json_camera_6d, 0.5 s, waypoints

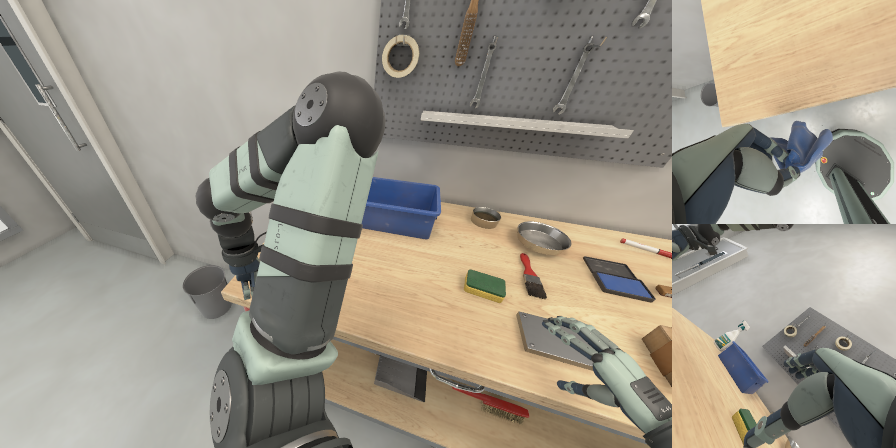R 358 211 416, -20 7 98, -18 -98 4, 81, tips 13 -10 103, 18 89 104, 3 90 105, -11 90 102. L -154 172 529, 22 97 -10, 23 -16 -96, 0, tips 13 -33 103, 14 -46 104, 5 -37 52, -8 -36 47. Camera 583, 0 -80 -60
{"right": {"position": [0.358, 0.211, 0.416], "rotation": [-0.964, 0.166, -0.208, -0.177, -0.984, 0.035], "gripper": 0.081, "thumb": [0.013, -0.010, 0.103], "index": [0.018, 0.089, 0.104], "middle": [0.003, 0.090, 0.105], "ring": [-0.011, 0.090, 0.102]}, "left": {"position": [-0.154, 0.172, 0.529], "rotation": [0.948, -0.191, 0.253, 0.225, -0.155, -0.962], "gripper": 0.000, "thumb": [0.013, -0.033, 0.103], "index": [0.014, -0.046, 0.104], "middle": [0.005, -0.037, 0.052], "ring": [-0.008, -0.036, 0.047]}}

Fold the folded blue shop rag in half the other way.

{"right": {"position": [0.359, 0.211, 0.416], "rotation": [-0.964, 0.166, -0.209, -0.177, -0.984, 0.035], "gripper": 0.081, "thumb": [0.013, -0.010, 0.103], "index": [0.018, 0.089, 0.104], "middle": [0.003, 0.090, 0.105], "ring": [-0.011, 0.090, 0.102]}, "left": {"position": [-0.154, 0.172, 0.529], "rotation": [0.948, -0.191, 0.253, 0.225, -0.155, -0.962], "gripper": 0.000, "thumb": [0.014, -0.042, 0.100], "index": [0.015, -0.036, 0.100], "middle": [0.005, -0.038, 0.052], "ring": [-0.008, -0.035, 0.047]}}
